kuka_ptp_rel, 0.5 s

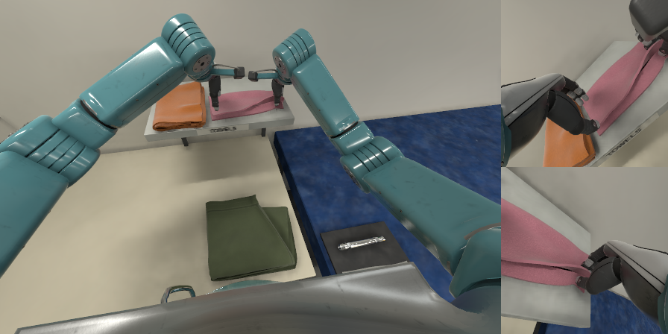R joints 60 13 -34 83 11 -94 41, 625 -170 350, 10 -2 -99, 97 -24 10, 5, tips 15 40 122, 20 58 124, 4 60 124. L joints 79 11 -64 81 34 -86 56, 602 23 387, 14 -1 -99, -99 5 -14, 46, tips 16 -16 124, 21 -77 125, 4 -77 125. Torso joints 432. Base. Head -8 52. Camera 107 -10 682, 61 -8 -79, -14 -99 0

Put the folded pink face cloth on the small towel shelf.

R: PTP_REL {A1 -0.65, A2 0.43, A3 -0.69, A4 0.98, A5 -1.73, A6 1.80, A7 0.58}
R: GRIP(0.0)
R: SET_thumb({thumb_x -0.4, thumb_y -2.3, thumb_z 1.7})
R: SET_index({index_x 0.6, index_y 1.0, index_z 0.4})
L: GRIP(45.8)
